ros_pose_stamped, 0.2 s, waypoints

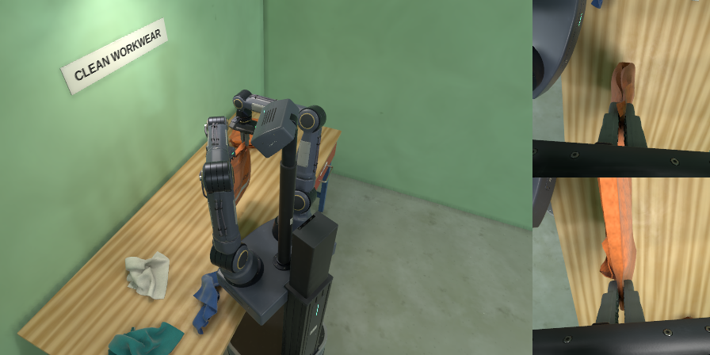R 421 -216 1221, 0 1 -100, 94 34 0, 6. L 350 -23 1221, 0 0 -100, 94 34 0, 6. Base. Camera -555 621 2184, 52 -52 -68, -71 -70 -1
right_pose: {position: {x: 0.4205, y: -0.2158, z: 1.2209}, orientation: {x: -0.574, y: -0.819, z: -0.003, w: 0.001}}
right_gripper: {position: 0.0062}
left_pose: {position: {x: 0.3501, y: -0.0226, z: 1.2209}, orientation: {x: 0.574, y: 0.819, z: 0.000, w: 0.000}}
left_gripper: {position: 0.0062}
base: {forward: 0.0000, left: 0.0000, turn_left: 0.000}

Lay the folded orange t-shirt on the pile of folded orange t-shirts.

right_pose: {position: {x: 0.4208, y: -0.2152, z: 1.2211}, orientation: {x: -0.573, y: -0.820, z: -0.003, w: 0.001}}
right_gripper: {position: 0.0041}
left_pose: {position: {x: 0.3501, y: -0.0224, z: 1.2211}, orientation: {x: 0.573, y: 0.820, z: 0.000, w: 0.000}}
left_gripper: {position: 0.0044}
base: {forward: 0.0000, left: 0.0001, turn_left: 0.000}
